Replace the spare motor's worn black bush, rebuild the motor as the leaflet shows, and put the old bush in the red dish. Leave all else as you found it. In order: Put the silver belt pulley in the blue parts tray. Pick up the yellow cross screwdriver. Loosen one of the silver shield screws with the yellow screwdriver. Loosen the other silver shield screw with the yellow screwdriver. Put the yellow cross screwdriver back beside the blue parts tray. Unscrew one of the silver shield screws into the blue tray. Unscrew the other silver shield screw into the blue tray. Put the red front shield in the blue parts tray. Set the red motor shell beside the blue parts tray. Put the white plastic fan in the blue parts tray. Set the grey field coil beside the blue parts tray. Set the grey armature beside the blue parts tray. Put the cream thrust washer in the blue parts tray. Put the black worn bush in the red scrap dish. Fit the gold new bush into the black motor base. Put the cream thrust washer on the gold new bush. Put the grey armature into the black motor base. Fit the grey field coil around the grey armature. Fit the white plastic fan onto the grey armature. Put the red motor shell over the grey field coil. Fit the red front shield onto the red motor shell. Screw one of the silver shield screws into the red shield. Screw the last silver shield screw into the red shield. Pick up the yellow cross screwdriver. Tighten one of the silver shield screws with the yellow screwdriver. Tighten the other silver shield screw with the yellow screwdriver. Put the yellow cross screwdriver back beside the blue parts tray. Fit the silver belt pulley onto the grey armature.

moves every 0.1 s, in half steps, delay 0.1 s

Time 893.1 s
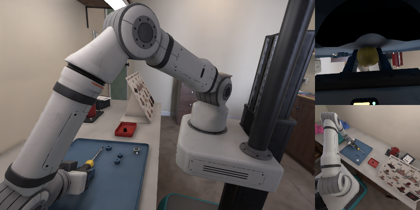C519 R446592348505550586400500506041e486490334

R500474500
R502472500
R500472500
R500472502
R500472502498500500500
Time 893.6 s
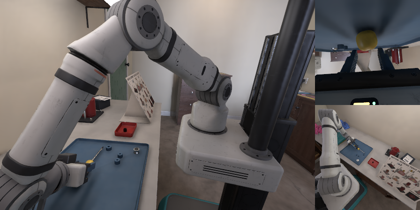C519 R446585348505550586400500506045e488485335

R500470500496500501500
R500462498490500502500
R502458500482500501500
R512458508476502502500
R523466516472504503500
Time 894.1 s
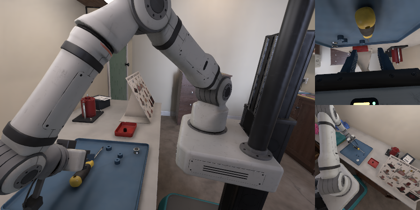C519 R447576349505560580400499507045e492473341

R537478528468506505500
R550490540467506506500
R557498547465508506500
R557500545464508504500
R557498545464508504500
